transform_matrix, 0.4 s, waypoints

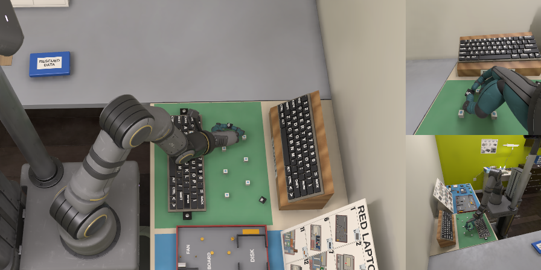R 430 297 55, 21 72 -66, 96 -28 0, 5, tips 15 26 90, 15 50 91, 6 37 57. Base. Camera 274 -389 1443, 5 43 -90, 100 -4 4
matrix: 0.183 0.960 0.213 0.430 0.631 -0.281 0.723 0.297 0.754 0.003 -0.657 0.055; gripper: 0.005; thumb: 0.015 0.026 0.090; index: 0.015 0.050 0.091; middle: 0.006 0.037 0.057
base: 0.000 0.000 0.000

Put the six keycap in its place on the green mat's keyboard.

matrix: 0.344 0.857 0.384 0.419 0.577 -0.516 0.633 0.289 0.741 0.004 -0.672 0.054; gripper: 0.002; thumb: 0.015 0.027 0.089; index: 0.015 0.048 0.090; middle: 0.006 0.037 0.056
